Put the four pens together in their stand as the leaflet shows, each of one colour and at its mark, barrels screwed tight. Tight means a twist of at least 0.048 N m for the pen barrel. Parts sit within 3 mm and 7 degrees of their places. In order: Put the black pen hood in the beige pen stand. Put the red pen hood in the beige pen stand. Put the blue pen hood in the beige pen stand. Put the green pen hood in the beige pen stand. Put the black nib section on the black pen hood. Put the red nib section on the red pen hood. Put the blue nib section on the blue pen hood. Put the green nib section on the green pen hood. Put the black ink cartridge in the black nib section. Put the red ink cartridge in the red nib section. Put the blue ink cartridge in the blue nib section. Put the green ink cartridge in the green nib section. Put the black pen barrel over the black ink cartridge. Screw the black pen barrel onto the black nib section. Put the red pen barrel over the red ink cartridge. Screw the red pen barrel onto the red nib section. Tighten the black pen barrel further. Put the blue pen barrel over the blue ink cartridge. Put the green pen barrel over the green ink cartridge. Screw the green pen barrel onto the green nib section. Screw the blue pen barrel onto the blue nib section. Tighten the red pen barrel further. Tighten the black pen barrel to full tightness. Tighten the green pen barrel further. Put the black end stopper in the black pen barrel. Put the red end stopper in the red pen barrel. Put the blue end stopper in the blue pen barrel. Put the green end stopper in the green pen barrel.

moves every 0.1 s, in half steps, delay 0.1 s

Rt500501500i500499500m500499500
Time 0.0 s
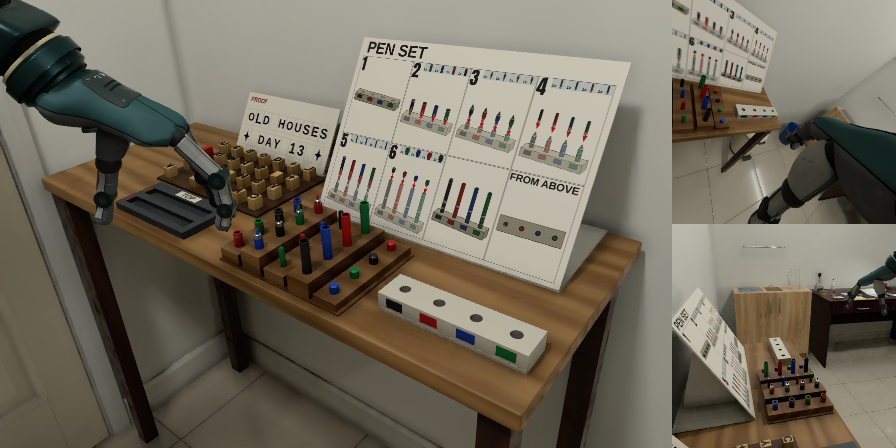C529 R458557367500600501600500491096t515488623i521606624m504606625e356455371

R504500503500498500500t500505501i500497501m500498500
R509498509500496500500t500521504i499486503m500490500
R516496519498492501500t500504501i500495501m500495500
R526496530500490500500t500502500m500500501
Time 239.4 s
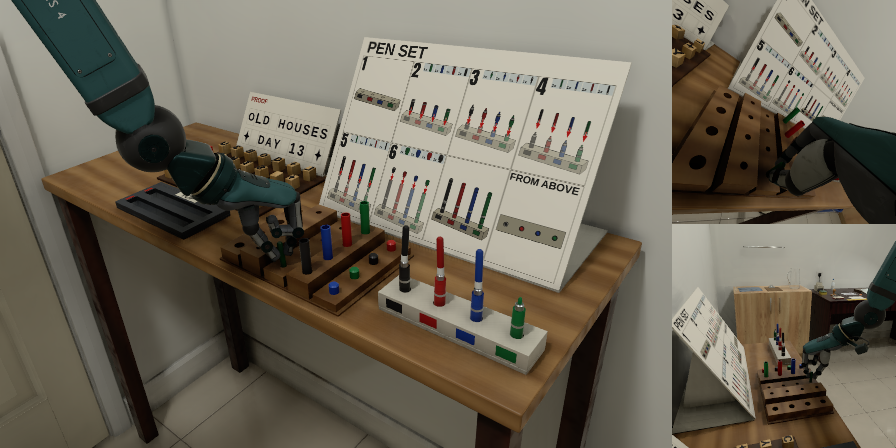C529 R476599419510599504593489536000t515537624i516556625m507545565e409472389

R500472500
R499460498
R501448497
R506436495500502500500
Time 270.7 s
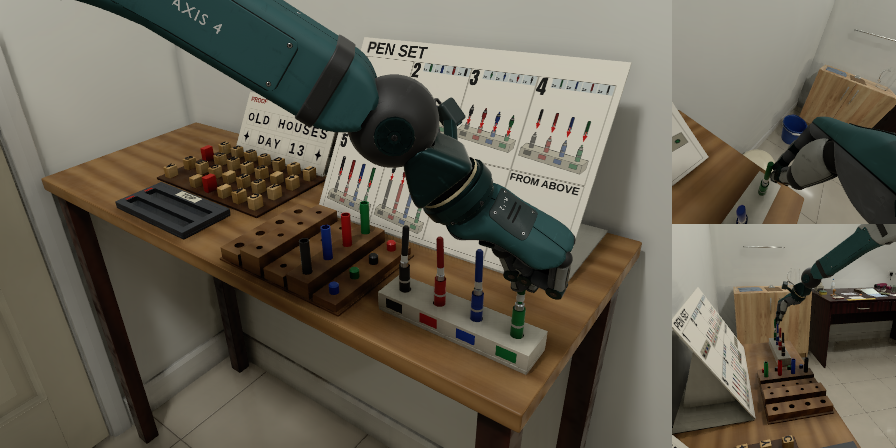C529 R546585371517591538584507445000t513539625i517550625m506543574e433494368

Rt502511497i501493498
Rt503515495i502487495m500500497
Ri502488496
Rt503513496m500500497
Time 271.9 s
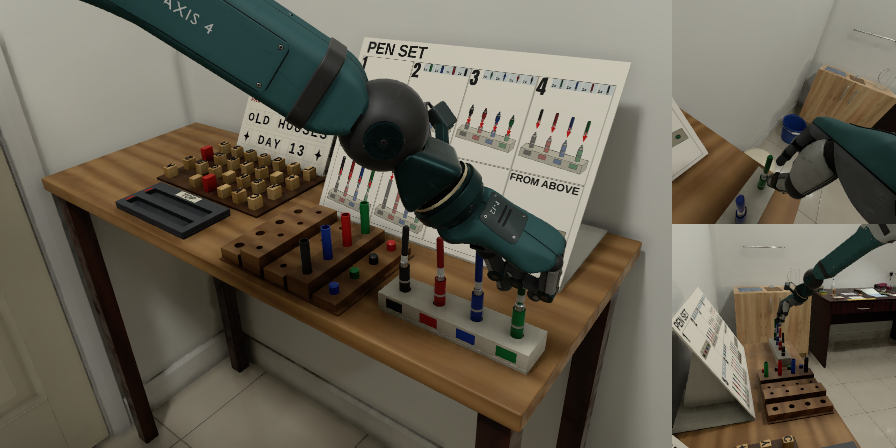C529 R543586371517591538583507445009t515530624i515565626m506543573e432493368

R501500502496494500500
R502500504491488500500
R503500505488484499500
R503500505486482498500
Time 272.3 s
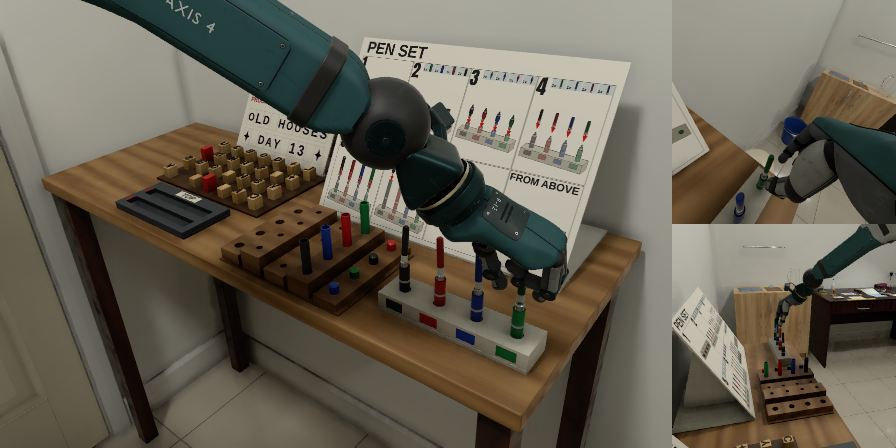C529 R544586371514593534587504451014t515526625i515567626m506543574e433493368

R504500507483478497500
R504500509481476498500
R503500510481476498500
R503500510480474496500
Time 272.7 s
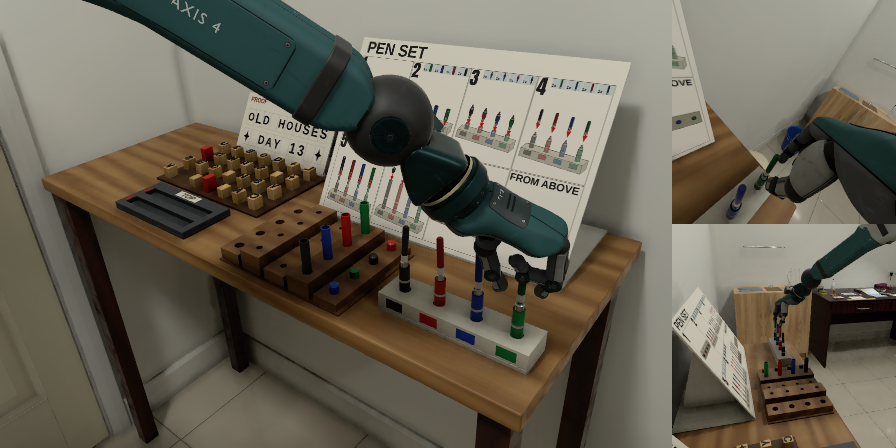C529 R544586372512596525593498464014t515526625i515567626m506543574e433494369

R503498510479474497500
R504500509479476499500
R504500507481476498500
R502502508481478498500
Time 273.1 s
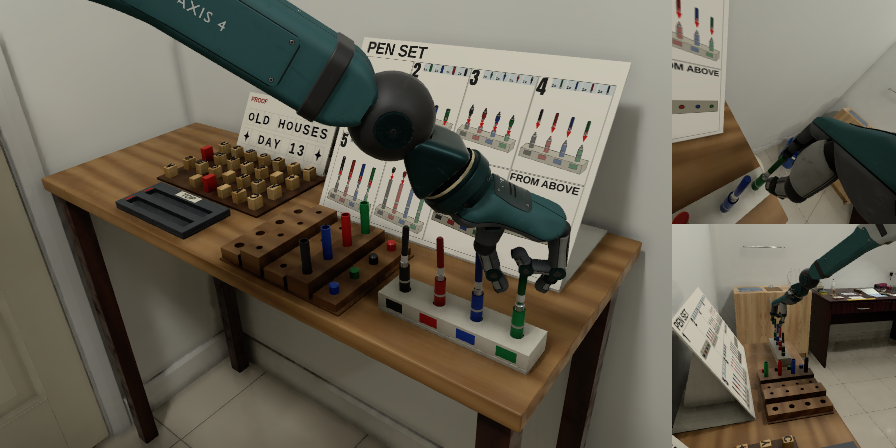C529 R545586374510599512598492482014t515526625i515567626m506543574e433494370

R502502508483480497500
R502502508486484498500
R501500506490488498500
R502500504493492499500
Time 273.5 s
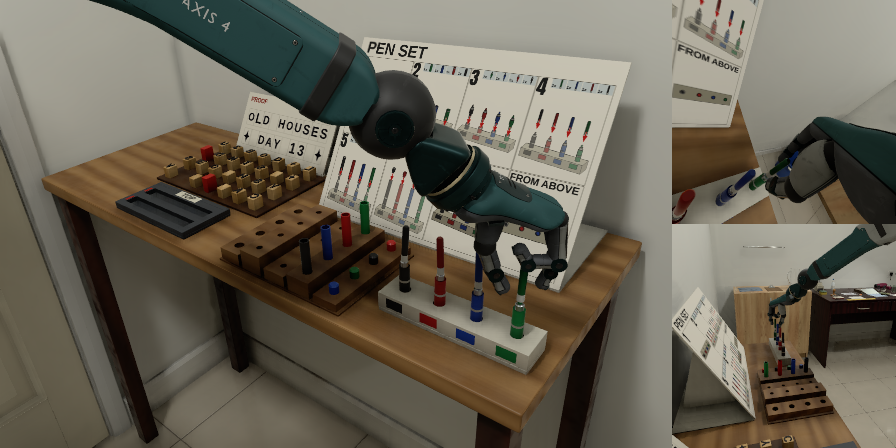C529 R545586375511599502599489497014t515526625i515567626m506543574e434494371

R501502502496494500500t500504499i500497499
R500506500t501508498i501492498m500500499
R498510501t500503500i500497500m500501500
R500512500t501505499i501495499m500500499
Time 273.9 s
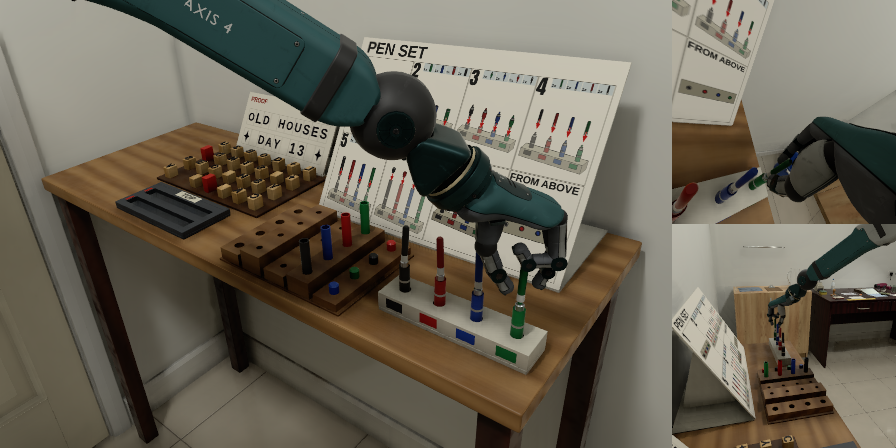C529 R545587375511599500599489500006t515531623i516562624m506543573e434495371

R501510502t500508498i501492498m500500497
Rt500498501i500502501m500500501
hold
Rt500493502i499507502
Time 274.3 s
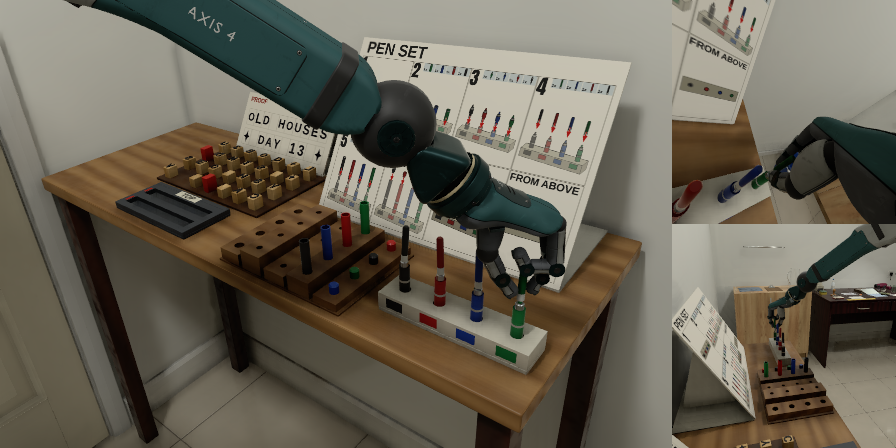C529 R545589375511599500599489500003t515534624i516560625m506543573e434496371

Rt500497500i500502500
Ri500501500
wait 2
Ri500499500
Rt500504500i500495499m500500499
Rt500502500i500498500m499500500
Rt500503499i500496499m500500499
